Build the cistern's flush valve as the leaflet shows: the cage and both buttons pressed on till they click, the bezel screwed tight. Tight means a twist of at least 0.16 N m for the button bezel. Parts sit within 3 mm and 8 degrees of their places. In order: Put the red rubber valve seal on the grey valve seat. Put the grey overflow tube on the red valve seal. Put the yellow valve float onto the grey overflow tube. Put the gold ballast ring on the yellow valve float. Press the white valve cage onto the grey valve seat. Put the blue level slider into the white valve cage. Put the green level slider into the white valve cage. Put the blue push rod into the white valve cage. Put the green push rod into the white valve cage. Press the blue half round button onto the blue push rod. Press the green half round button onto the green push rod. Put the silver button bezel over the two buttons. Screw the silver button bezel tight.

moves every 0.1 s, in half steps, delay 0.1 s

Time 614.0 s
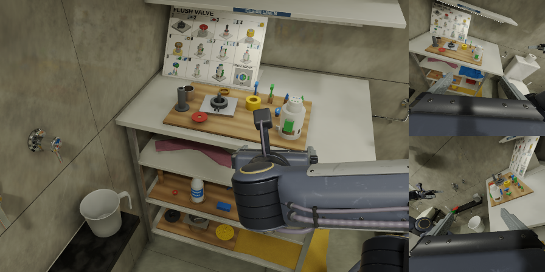C539 R657609429404525510520543588110e695548363 L534604366528544585596484476110e583547289

hold
B502500503
B506501511
R498500501 L498500501 B513503522
B520505534
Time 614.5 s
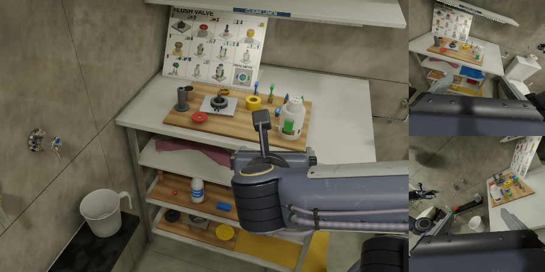C539 R652608432403525507517543589110e692548367 L531604365525544586597484480110e583547290

B526507545
B530509553
L499500498 B535510561
B539511568
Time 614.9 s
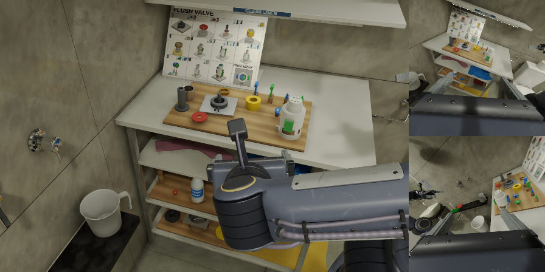C539 R626609444404525492503543590110e676548387 L517604360512544589599484495110e579547293

B543512575
R497500500 B544513577
B546514580
B544513578
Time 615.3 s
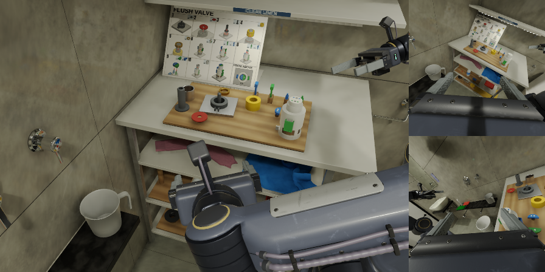C539 R584609455408525470482543589110e646548410 L497604348491544589597484517110e574547298

B544513578
B542512574
B540511569
B535510562
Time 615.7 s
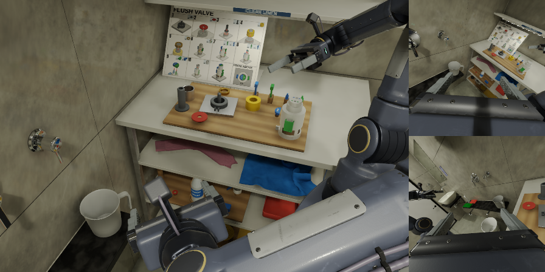C539 R543609456417525450463543582110e614548426 L482604333472544585591484538110e568547300

B531509555
B526507545
B521505536
B515504525
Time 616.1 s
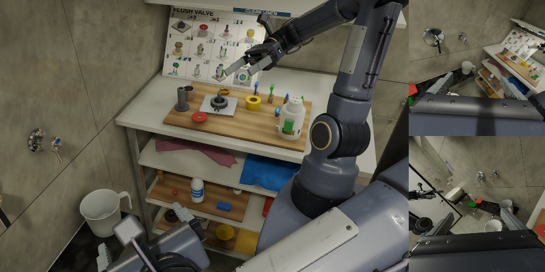C539 R517609452425525439452543576110e591548432 L474604321460544580584484551110e563547301

B507502513
hold
hold
hold
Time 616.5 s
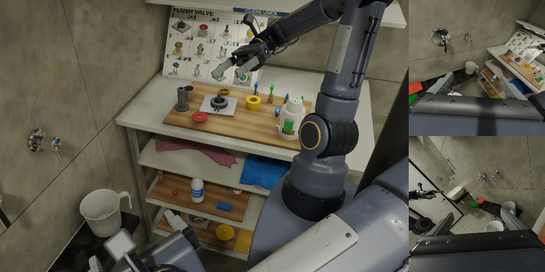C539 R513609451426525437450543575110e587548433 L473604319458544579583484553110e563547301

hold
hold
hold
hold
R491526515505502491466
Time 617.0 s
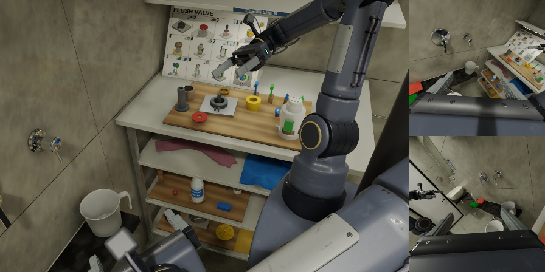C539 R513609451426525437450543575110e587548433 L473604319458544579583484553110e563547301

R480554533512504483500
R472576549517504477500
R468588557524504472500
R466592561529504472500
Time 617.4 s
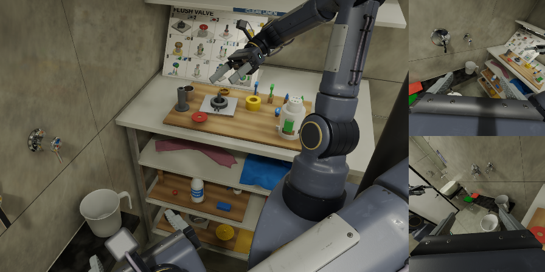C539 R508621459430541442458542580089e583551442 L473604319458544580583484553110e563547301

R466592561533504474500
R468594563537502476500
R469592562540502479500
R469592564543500484500
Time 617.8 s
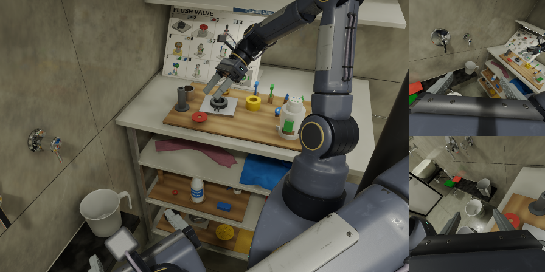C539 R501642472439566456465528590076e575555452 L473604319458544579583484553110e563547301

R471588560543498487500
R475580552540496489500
R481562537531496494500
R490534520516500498500
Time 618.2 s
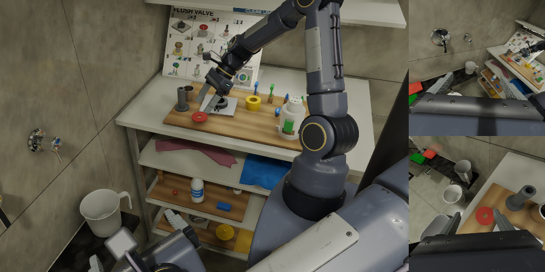C539 R495660484446581476464505593076e567560458 L473604319458544579583484553110e563547301

R499512506507500499500
hold
hold
hold
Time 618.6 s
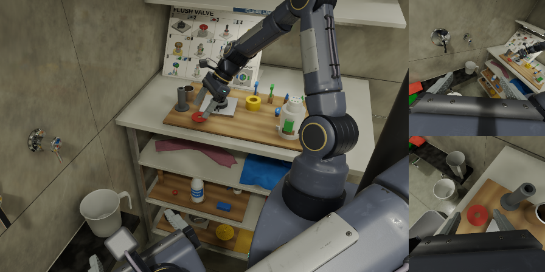C539 R494663486447582480464500593076e566561459 L473604319458544579583484553110e563547301

hold
hold
R502496499
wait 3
R498512497500502500500
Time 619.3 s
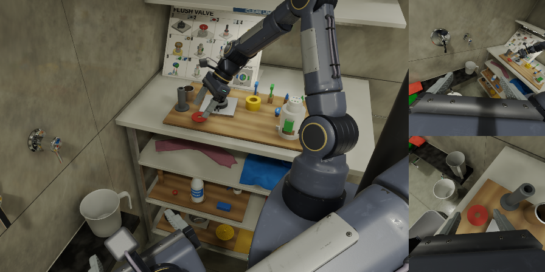C539 R494663486446582480464500593076e567561458 L473604319458544579583484553110e563547301

R494526495
R494532495
R496528498
R499516498
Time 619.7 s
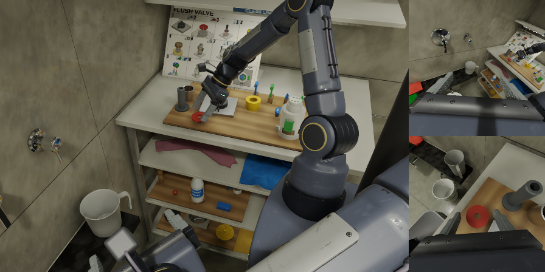C539 R493668485446582480465500594076e564564461 L473604319458544579583484553110e563547301

hold
hold
R502498499500500500460
R502498499500500500460
R502498499500500500460
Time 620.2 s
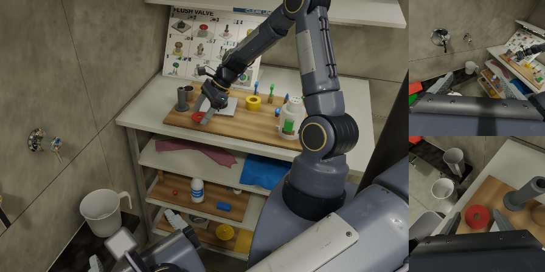C539 R492670485446582480465500594076e564564462 L473604319458544579583484553110e563547301

hold
R500498497500500500460
R500498497500500500460
R502496499500500500490
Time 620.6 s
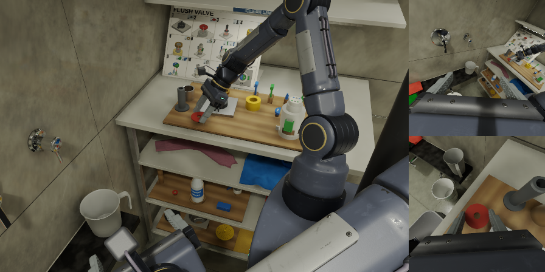C539 R492669485446582480465500594054e564564462 L473604319458544579583484553110e563547301

R502488499500500500490
R501476502500502500490
R511452511500508500500
R524434527498514501500
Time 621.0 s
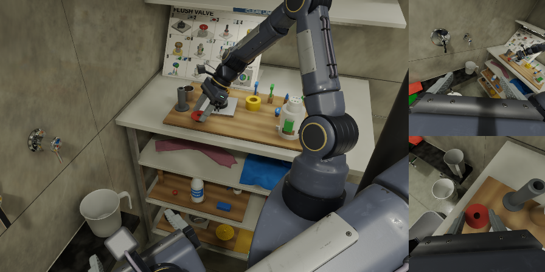C539 R493666486446582480466500594054e566561459 L473604319458544579583484553110e563547301

R540438545500524500500
R551452559500534500500
R557468564500536500500
R556480566500536500500
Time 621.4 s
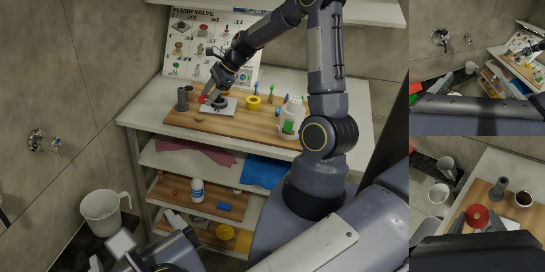C539 R502654496443582491486501599054e572556453 L473604319458544580583484553110e563547301

R547502555500530500500
R536518540500524500500
R519516521
R508506507502504499500
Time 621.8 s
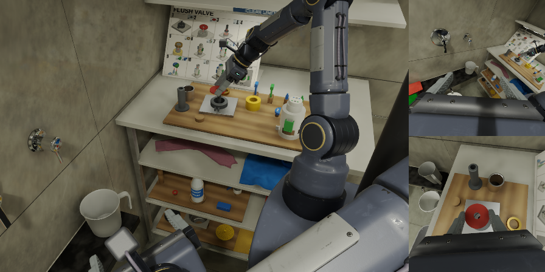C539 R511655507443582503506501600054e574557454 L473604319458544579583484553110e563547301

hold
hold
R500510497
R502520496
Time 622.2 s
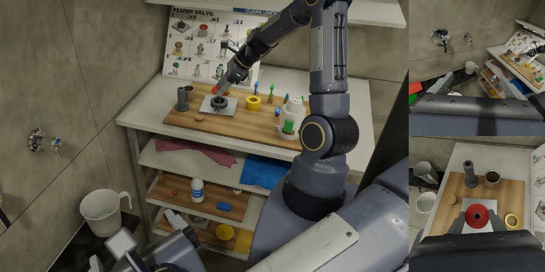C539 R511656508443582504507500600054e573557454 L473604319458544579583484553110e563547301

R502528499
R502530499501502502500
R499530498
R500522497500500500518
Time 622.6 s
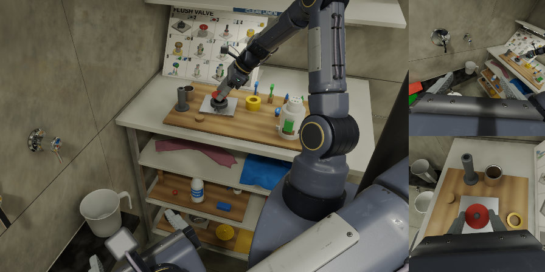C539 R511662507443582504507500600054e572559457 L473604319458544579583484553110e563547301

R502512499
hold
hold
hold
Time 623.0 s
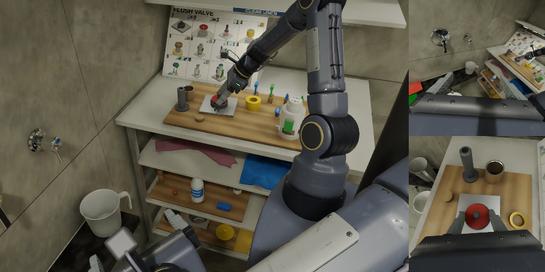C539 R511665507443582504507500600070e572560458 L473604319458544579583484553110e563547301

hold
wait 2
R483476498501498504500
R465454497501498507480
R436446496501496514500
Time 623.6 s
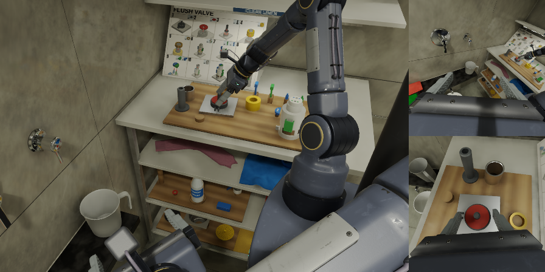C539 R509661507441581504506500600072e572559457 L473604319458544579583484553110e563547301

R411448496502494519500
R398454495502492522500e487512515
R396454497500492523500e485516519
R412468497500494520500e482518522
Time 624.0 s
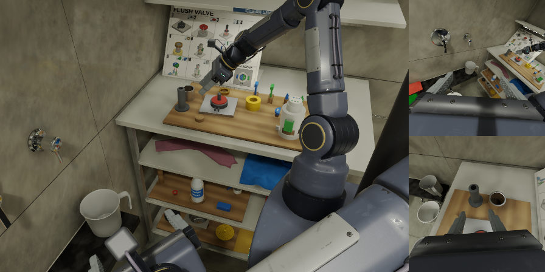C539 R489651507431572501501500600052e569561459 L473604319458544579583484553110e563547301

R431480495499496516500
R460490498500498510500
hold
R502498499
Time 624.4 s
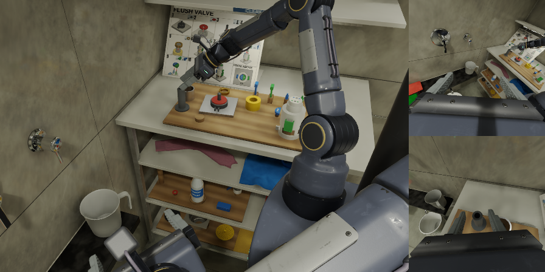C539 R477648506424565499499500600052e566563462 L473604319458544579583484553110e563547301

hold
R500502497
R495522496
R492544496
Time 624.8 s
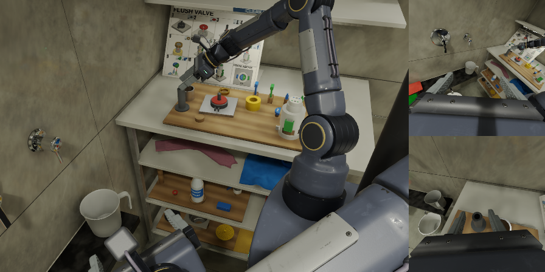C539 R477648506424565499499500600052e566564463 L473604319458544579583484553110e563547301

R493554498
R496546498
R499528498
hold
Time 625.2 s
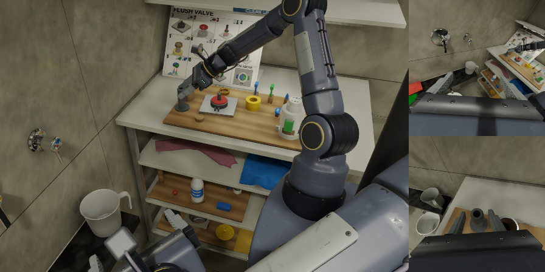C539 R475659506424565499499500600052e564569467 L473604319458544579583484553110e563547301

hold
R502496499502500499460
R502498499502500499460
R502498499500500500460
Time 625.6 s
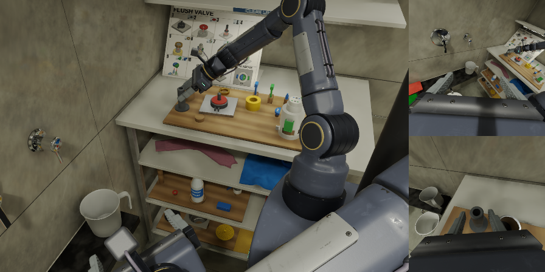C539 R475659506425566499499500600052e563569467 L473604319458544579583484553110e563547301

hold
R502498499500500500461
hold
R503496498
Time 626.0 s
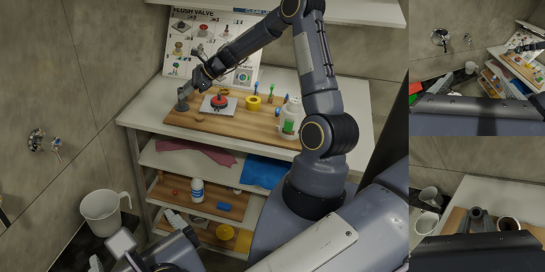C539 R475659506425566499499500600026e563569467 L473604319458544579583484553110e563547301

R512478499500502500500
R527460499500506500500
R551450501500510500500
R572448502500514500500
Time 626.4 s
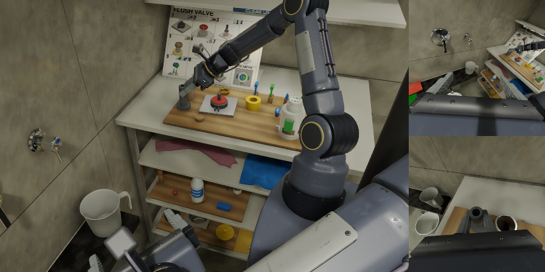C539 R479654506425566502502500600026e568564462 L473604319458544579583484553110e563547301

R582450502500516500500
R585452502500516500500
R585452502500516500500
R580454502500516500500
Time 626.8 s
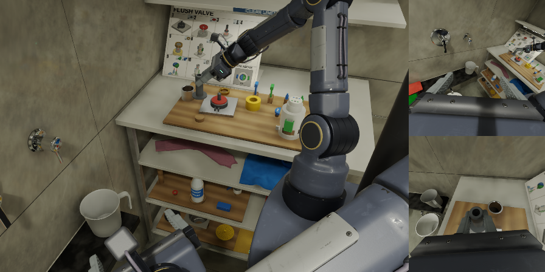C539 R497644507425566511514500599026e578555451 L473604319458544579583484553110e563547301

R568468500500514500500
R554482501500510500500
R531492501500506500500
R510498500
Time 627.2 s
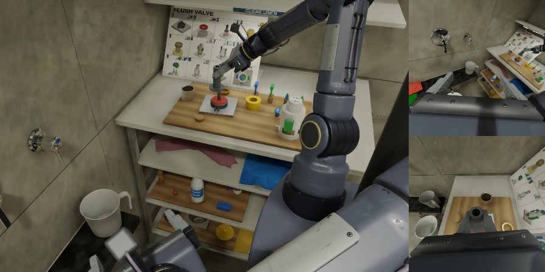C539 R510638507427566518523500597026e583551443 L473604319458544580583484553110e563547301

hold
hold
R500508500
R500518500
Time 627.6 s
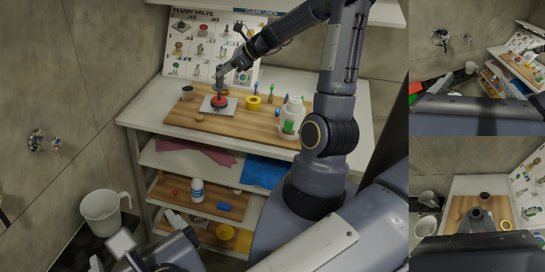C539 R510639508427566518523500597026e583551443 L473604319458544579583484553110e563547301

R501522502498500501500
R501522502
R500522500
R500520497
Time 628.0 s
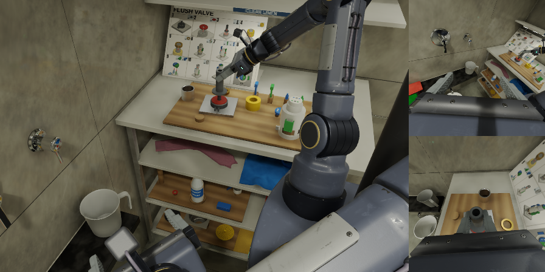C539 R510644508426565517523501597026e581553447 L473604319458544579583484553110e563547301

R500524497
R500528497
R502526499
R502520499500500500516
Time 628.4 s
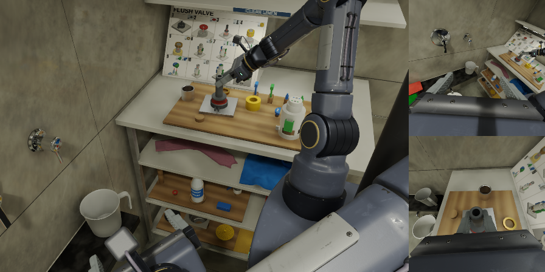C539 R510649508426565517523501597026e580555450 L473604319458544579583484553110e563547301

R502510499
hold
hold
hold
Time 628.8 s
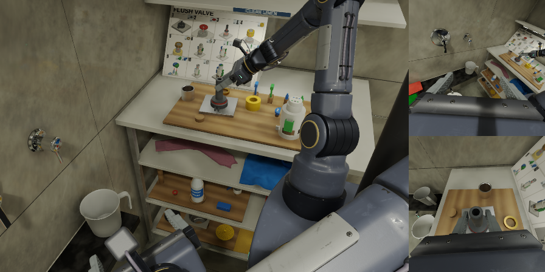C539 R510651508426565517523501597042e580555451 L473604319458544579583484553110e563547301

hold
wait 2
R504472499500502500500
R514446499500506500534
R536434497500518497500
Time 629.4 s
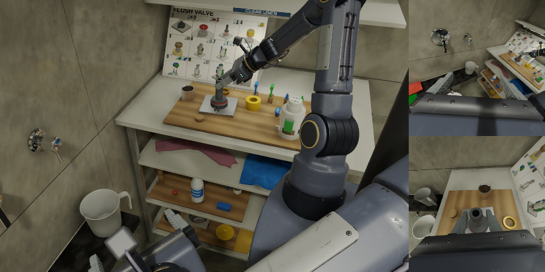C539 R512645508427565519525501597042e581553447 L473604319458544579583484553110e563547301

R555436496499530496500
R565442495499534496500
R565452495498534497500
R569464497498536497500
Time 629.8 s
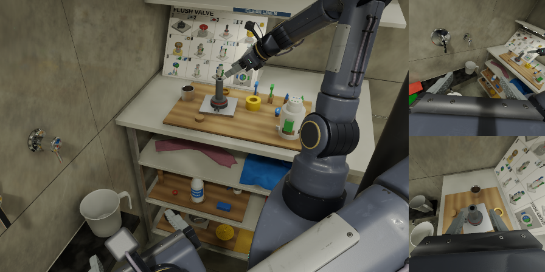C539 R524633507435568535547501588072e588547430 L473604319458544579583484553110e563547301

R566482497499536496500
R566508497499534496500
R563532497498532497500
R549556498496526498500
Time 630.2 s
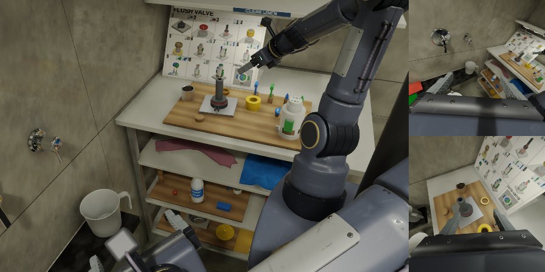C539 R539634507447569549568500573076e591545421 L473604319458544580583484553110e563547301

R533572497499518498500
R520576497499510498500
R513570497499506498500
R507564499
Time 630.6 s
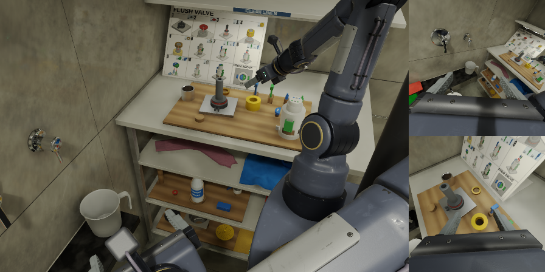C539 R544650506453571553575501566076e589547430 L473604319458544580583484553110e563547301

R504564499502502499500
R503554500502502499500
R503530500
hold
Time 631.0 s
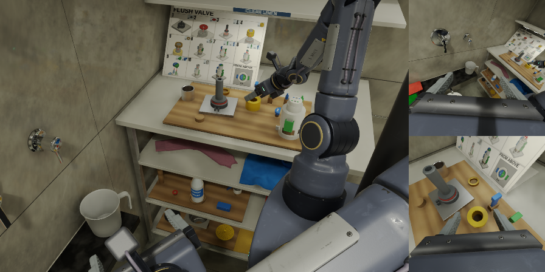C539 R544661506454571553576500565076e583550441 L473604319458544579583484553110e563547301

hold
hold
R495516504
R492536506
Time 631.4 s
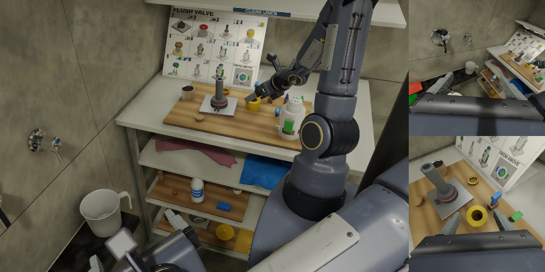C539 R544662506454571554576500565076e582550442 L473604319458544580583484553110e563547301

R493544508
R496538505
R498522501
hold
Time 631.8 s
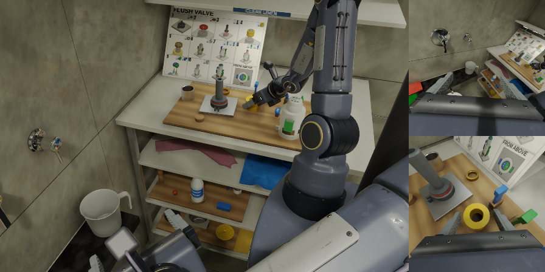C539 R543670508454571553576500565076e577555451 L473604319458544579583484553110e563547301

hold
R500498497500500500460
R500500497500500500460
R502500499500500500460
hold
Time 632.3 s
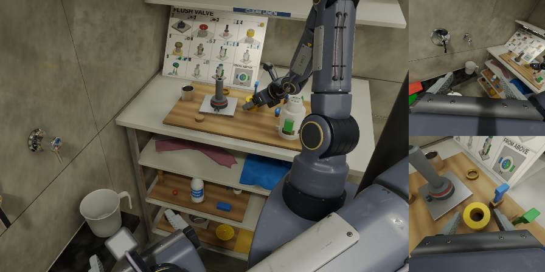C539 R543670508454571553576500565062e577555451 L473604319458544579583484553110e563547301

R500498500500500500460
R500498500500500500490
R500494500500500500490
R499472498500500500490
